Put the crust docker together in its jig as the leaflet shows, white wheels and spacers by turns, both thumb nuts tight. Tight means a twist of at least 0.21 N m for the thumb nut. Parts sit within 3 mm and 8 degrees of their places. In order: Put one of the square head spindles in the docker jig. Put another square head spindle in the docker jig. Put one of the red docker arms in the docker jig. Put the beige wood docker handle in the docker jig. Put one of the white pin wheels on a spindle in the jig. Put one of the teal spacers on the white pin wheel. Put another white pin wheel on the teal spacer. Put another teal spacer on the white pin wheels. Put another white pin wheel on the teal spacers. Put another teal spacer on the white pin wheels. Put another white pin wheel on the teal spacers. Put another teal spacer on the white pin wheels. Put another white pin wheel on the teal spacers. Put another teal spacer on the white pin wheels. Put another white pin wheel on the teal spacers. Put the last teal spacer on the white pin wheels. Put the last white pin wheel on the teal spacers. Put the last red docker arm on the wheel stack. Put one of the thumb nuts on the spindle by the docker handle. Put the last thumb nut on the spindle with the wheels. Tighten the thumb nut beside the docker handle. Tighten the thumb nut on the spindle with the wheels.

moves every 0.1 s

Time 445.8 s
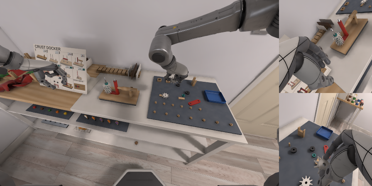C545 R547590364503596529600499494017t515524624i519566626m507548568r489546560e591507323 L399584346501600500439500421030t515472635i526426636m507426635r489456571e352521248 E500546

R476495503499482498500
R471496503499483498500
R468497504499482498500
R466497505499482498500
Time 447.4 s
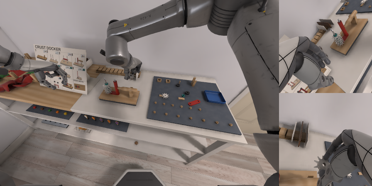C545 R485588372491598516555492583017t515524624i519566626m507548568r489546560e555507329 L399585346500600500439500421030t515472635i526426636m507426635r489456571e352521248 E500546

R462499505499483499500
R462499505499482499500
R463499505499482499500
R463498505499482499500
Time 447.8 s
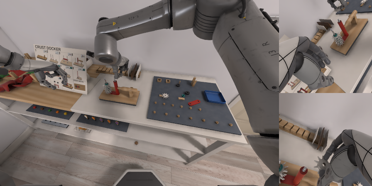C545 R469588374491599511532492594017t515524624i519566626m507548568r489546560e547510330 L399585346500600500439500421030t515472635i526426636m507426635r489456571e353521248 E500546

R464499505499483500500
R466499505500484500500
R469499504500485500500
R472499504499486500500
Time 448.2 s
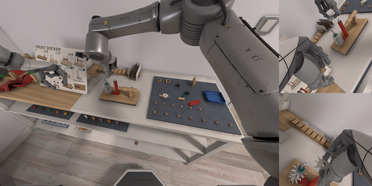C545 R454588376491599507509493599017t515524624i519566626m507548568r489546560e539515330 L399585346500600500439500421030t515472635i526426636m507426635r489456571e353521248 E500546

R478500503499488500500
R485501502500491500500
R491504502500495500500
R494509500
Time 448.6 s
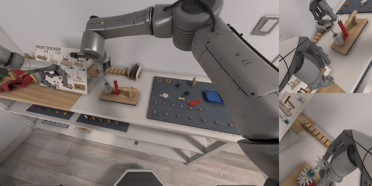C545 R446589377492600505496495600017t515524624i519566626m507548568r489546560e535518330 L399584346500600500439500421030t515472635i526426636m507426635r489456571e353521248 E500546

R497511500
R500509499501500501500
R501505499
hold
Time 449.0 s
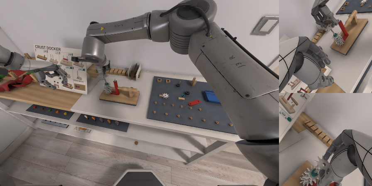C545 R445593377491599505495494600017t515524624i519565626m507548568r489546560e534520331 L399585346501600500439500421030t515472635i526426636m507426635r489456571e353521248 E500546

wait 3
R501499499
R502500499499500500500
R502501499
R501501499499500500500
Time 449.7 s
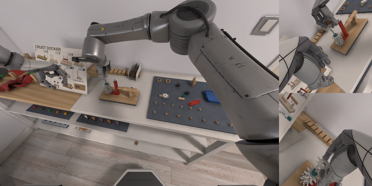C545 R445594377491599504495495600017t515524624i519565626m507548568r489546560e534521331 L399585346501600500439501421030t515472635i526426636m507426635r489456571e353521248 E500546

R501501499499500500500
R501501499
R501501499
R501501499
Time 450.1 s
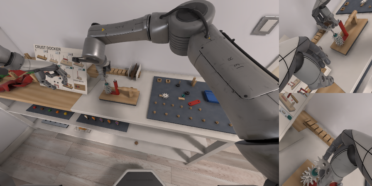C545 R445595377491600503495496600017t515524624i519565626m507548568r489546560e534522331 L399585346501600500439500421030t515472635i526426636m507426635r489456571e353521248 E500546

R501501499
R501501499
R501501498
R501502498
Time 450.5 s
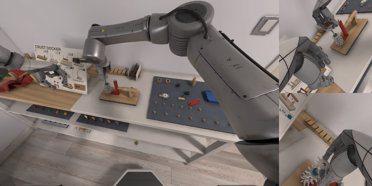C545 R445596377491600503495496600017t515524624i519565626m507548568r489546560e534522331 L399585346501600500439501421030t515472635i526426636m507426635r489456571e353521248 E500546

R501502499
R501502499
R501502499
hold
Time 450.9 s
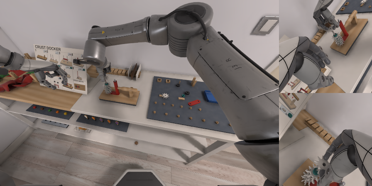C545 R445597377491600503495496600017t515524624i519565626m507548568r489546560e534523331 L399585346501600500439501421030t515472635i526426636m507426635r489456571e353521248 E500546

R502500499
hold
hold
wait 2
R501500499
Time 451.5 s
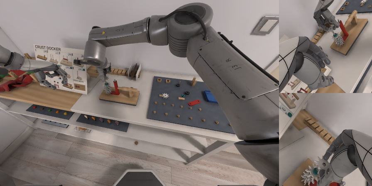C545 R445597377491600503495496600017t515524624i519565626m507548568r489546560e534523331 L399584346501600500439501421030t515472635i526426636m507426635r489456571e353521248 E500546

R501502499
R501504499
R501504499
R501504499
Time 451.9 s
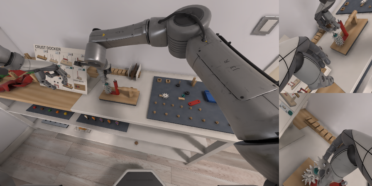C545 R445599378491600503495496600017t515524624i519565626m507548568r489546560e534524331 L399585346501600500439501421030t515472635i526426636m507426635r489456571e353521248 E500546

R501504499
R501505499
R501506499
hold
hold
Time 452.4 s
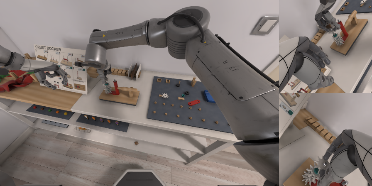C545 R445600378491600503495496600017t515523623i519565626m507548568r489546560e533525332 L399585346501600500439501421030t515472635i526426636m507426635r489456571e352521249 E500546

Rt501514499i501489496m500500501r500501501
Rt499503505i499503503m500499505r500499505
Rt497491508i498519506m500499509r500497507
Rt496482508i498527507m499501508r500497508
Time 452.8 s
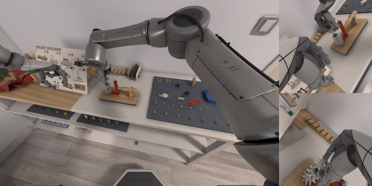C545 R445599378491600503495496600017t515524627i518567628m507547573r489545565e533524332 L399584346501600500439501421030t515472635i526426636m507426635r489456571e352521249 E500546

Rt496481505i498530506m499500507r500499506
R501502500500500500500t498491501i499514501m500500505r500500504
Ri500503500m500499503
Rt500501500i500498500
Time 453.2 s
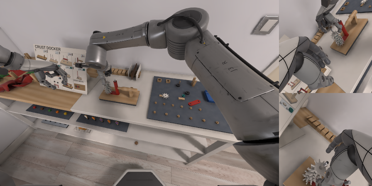C545 R445601377491600503495497600047t512508632i516595633m507547580r489543571e533525332 L399584346501600500439500421030t515472635i526426636m507426635r489456571e353521248 E500546

Rt500501500i500498500
Rt500501500
hold
hold
hold
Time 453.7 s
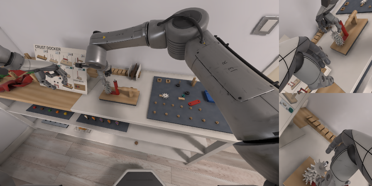C545 R445602378491600503495497600045t512509632i516593633m506547580r489543571e533525332 L399585346501600500439500421030t515472635i526426636m507426635r489456571e353521248 E500546

hold
hold
R501494499
R501489499
R502480499
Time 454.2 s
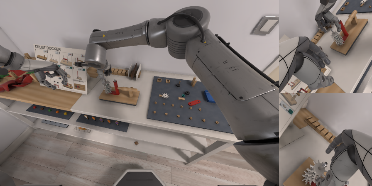C545 R445600378491600503495497600045t512509632i516593633m506547580r489543571e534524331 L399585346501600500439501421030t515472635i526426636m507426635r489456571e353521248 E500546

R504474499
R512470499499499500500
R523473498499497499500
R538483498498496499500
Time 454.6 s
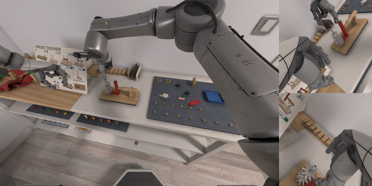C545 R449590378491600502494497600045t512509632i516593633m506547580r489543571e540518331 L399585346501600500439501421030t515472635i526426636m507426635r489456571e353521248 E500546

R549496497497496498500t500501499i500499500
R554504497497495498500i500499499
R554505497497495498500t500502498i500498498
R554505497496495498500t500503500i500498500
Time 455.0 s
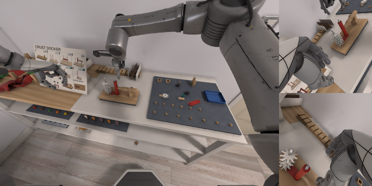C545 R471589377494600499487500599043t512510631i516591632m506547580r489543571e560515332 L399584346501600500439501421030t515472635i526426636m507426635r489456571e352521248 E500546

R554505497496495498500t500507500i500493500m500500498r500501498
R554506496496495498500t501502497i500497497m501500500r500500501
R555505496497495498500t500501499i501499499m501500500r500500501
R555505496497495498500t500503500i501498500m500500498r500500499
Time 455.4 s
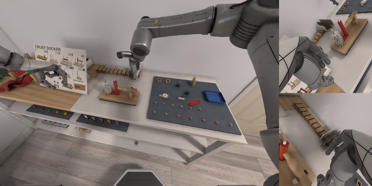C545 R493591376497600494480505598037t513514629i516587630m507547580r489543571e582517330 L399584346501600500439501421030t515472635i526426636m507426635r489456571e352521248 E500546

R554505497496495498500t500499499i500500498m499500500r500500501
R554505497496495498500t501502495i500498495r500500501
R554505497497496498500t500500495i499499495m500500502r500500501
R554505497497496498500t501502495i500497495
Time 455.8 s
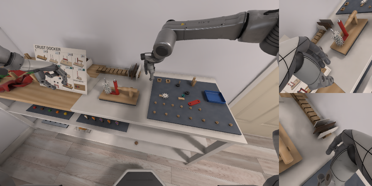C545 R515593375500600490473509596034t514516626i517585627m506547580r489543572e602520324 L399584346501600500439501421030t515472635i526426636m507426635r489456571e352521248 E500546

R553504497497495498500t501502497i500496497
R554504498496495498500i501496498e535507478
R554505497496495498500t500502499i500496500
R553505497497495498500t500503500i500496500
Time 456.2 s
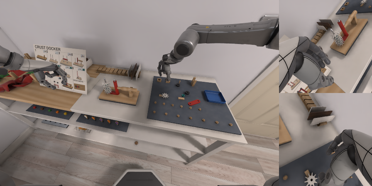C545 R537595375504599486467515593030t514518623i517580624m507547580r489544571e617522314 L398584346501600500439501421030t515472635i526426636m507426635r489456571e352521248 E500546

R554505497497495498500i500496500
R554505497497495498500t501504500
R552506497497495498500i501496500
R550513497496495498500e519509481
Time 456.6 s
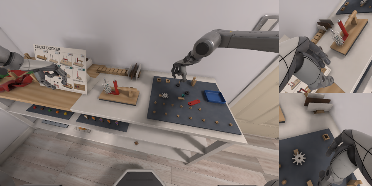C545 R559598374508598482460519590024t515522623i517576624m507547580r489544571e630526303 L398584346501600500439501421030t515472635i526426636m507426635r489456571e352521248 E500546

R545521498496495498500t500503500i500497500
R532523498t501505500
R518522498e507516497
R511521498500499499500t500502499i500497499m500500499e508530498
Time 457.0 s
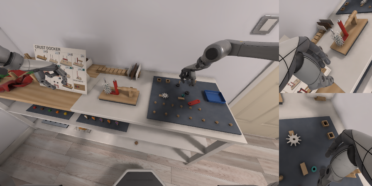C545 R573606373510597479456523587019t516526623i517574624m507547580r489544571e635531299 L398584346501600500439500421030t515472635i526426636m507426635r489456571e352521248 E500546

R509522498t500502500i500500499m500499500e511552497
R508528498500500500500m500500501
R507533499t500501500i500501500m500500501
R502531499
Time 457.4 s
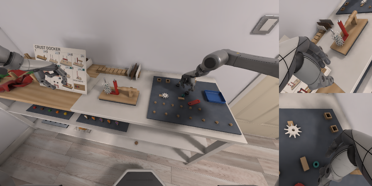C545 R577618373510597479456523587016t516528622i518573623m507547581r489544571e638547298 L398584346500600500439500421030t515472635i526426636m507426635r489456571e352521248 E500546

R500526499
R499518499
R500512499
R500506499
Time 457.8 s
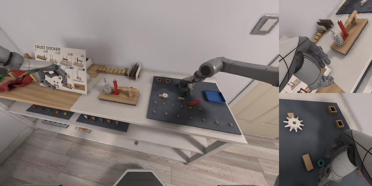C545 R577627373511597479456523587016t516528622i518573623m507547581r489544571e638551299 L398584346501600500439500421030t515472635i526426636m507426635r489456571e352521248 E500546

hold
hold
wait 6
R500501499
R500502499
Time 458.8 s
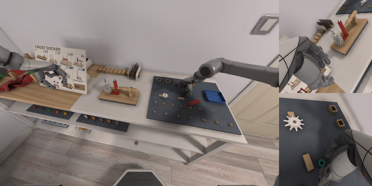C545 R577628373511597479456523587016t516528622i518573623m507547581r489544571e638551299 L398584346500600500439500421030t515472635i526426636m507426635r489456571e352521248 E500546

R500504499
R500504499
R500505499e498501503
R500504499
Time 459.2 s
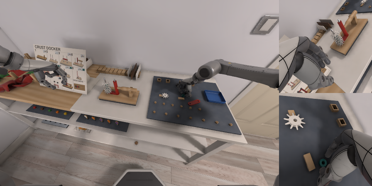C545 R576630373511597479456523587016t516528622i518573623m507547581r489544571e637552299 L398584346500600500439500421030t515472635i526426636m507426635r489456571e352521248 E500546

R500503499
R500503499
R500502499
hold
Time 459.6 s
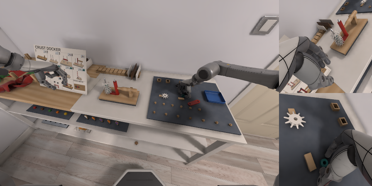C545 R576632373510597479456523587016t516528622i518573623m507547581r489544571e637553299 L398585346500600500439500421030t515472635i526426636m507426635r489456571e352521248 E500546

hold
R501500499i500500501
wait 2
R501500499t501503500i500498500
Rt501505500i500496500
Ri500496500
R501499499t501505500i501496500
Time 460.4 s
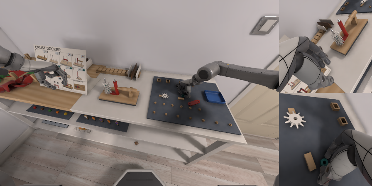C545 R576632373510597479456523587010t517532622i518569623m507547581r489544571e637553299 L398585346501600500439500421030t515472635i526426636m507426635r489456571e352521248 E500546

Rt501505500i501496500
Rt501505500i501496500
Rt501505500i500496500
Rt499500500i499500500
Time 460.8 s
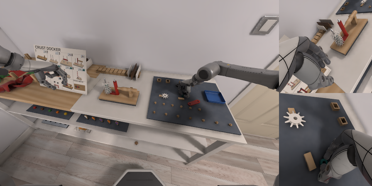C545 R577632373511597479456523587004t517537622i519566624m507547581r489544571e637553299 L398585346500600500439500421030t515472635i526426636m507426635r489456571e352521248 E500546

Rt500502499i500498499m500500499r500500499
Rt501505498i501495498m500500496r500500497
Rt500506498
Ri501495498m500500496r500500497
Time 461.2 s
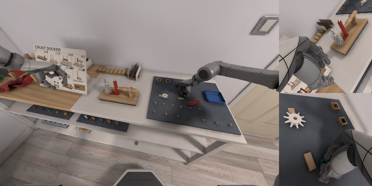C545 R577632373511597479456523587003t517537622i519565623m507547577r489544569e637553299 L398585346500600500439500421030t515472635i526426636m507426635r489456571e352521248 E500546

Rt500506498m500500497r500500497
Rt500506498m500500497r500500497
Rt500506498m500500497r500500497
hold
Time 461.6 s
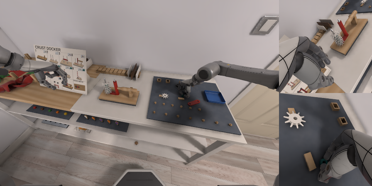C545 R577632373511597479456523587003t517537622i519565623m507547574r489544565e637553299 L398585346501600500439500421030t515472635i526426636m507426635r489456571e352521248 E500546

Rt500506498m500500497r500501497
hold
Rt500506498m500500497r500501497
hold
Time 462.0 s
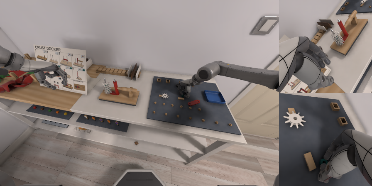C545 R577632373511597479456523587003t517537622i519565623m507547571r489545562e637553299 L398585346501600500439500421030t515472635i526426636m507426635r489456571e352521248 E500546

Rt500506498m500501498r500501498
hold
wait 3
R500498499
hold
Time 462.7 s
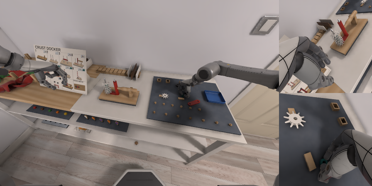C545 R576632373511597479456523587004t517537622i519565623m507548569r489546560e637553299 L398585346500600500439500421030t515472635i526426636m507426635r489456571e352521248 E500546

R500498500
R500498500
R500497499
hold
